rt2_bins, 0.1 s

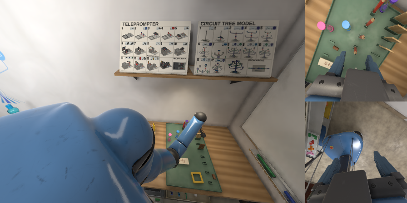R 227 -214 877, 0 0 -100, 0 -100 0, 94. L 603 388 954, 6 20 -98, 94 -33 -1, 57. Base. Head 60 35. Camera 74 76 1640, 41 71 -57, 87 -50 0

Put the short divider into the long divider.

0 128 128 128 128 128 128 0 138 115 124 127 128 119 101 128 128 128 128 128
